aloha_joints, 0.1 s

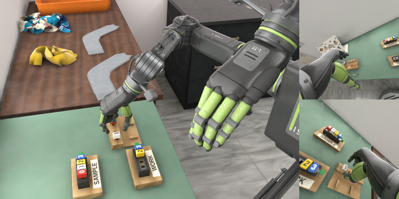R joints 125 84 -122 120 63 -71 60, 442 -405 64, -1 0 -100, 94 -34 -1, 24, tips 15 20 124, 16 74 125, 6 44 74, -10 40 66, -22 39 59. L joints 126 8 -75 84 88 -105 75, 425 -40 344, 0 0 -100, -100 0 0, 96, tips 15 12 123, 21 -106 124, 4 -106 125, -13 -107 122, -28 -104 102. Torso joints 255. Base. Camera 731 193 649, -46 -67 -59, -83 56 1
[2.203, 0.146, -1.300, 1.468, 1.529, -1.836, 1.314, 1.00, 0.015, 0.012, 0.123, 0.021, -0.106, 0.124, 0.004, -0.106, 0.125, -0.013, -0.107, 0.122, -0.028, -0.104, 0.102, 2.189, 1.462, -2.130, 2.089, 1.106, -1.239, 1.049, 0.25, 0.015, 0.020, 0.124, 0.016, 0.074, 0.125, 0.006, 0.044, 0.074, -0.010, 0.040, 0.066, -0.022, 0.039, 0.059, 0.255, 0.000, 0.000, 0.000]

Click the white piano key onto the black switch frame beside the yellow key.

[2.203, 0.145, -1.301, 1.467, 1.529, -1.836, 1.314, 1.00, 0.015, 0.012, 0.123, 0.021, -0.106, 0.124, 0.004, -0.106, 0.125, -0.013, -0.107, 0.122, -0.028, -0.104, 0.102, 2.177, 1.462, -2.135, 2.095, 1.085, -1.227, 1.063, 0.20, 0.015, 0.025, 0.124, 0.015, 0.071, 0.125, 0.006, 0.043, 0.073, -0.010, 0.040, 0.066, -0.021, 0.039, 0.059, 0.255, 0.000, 0.000, 0.000]
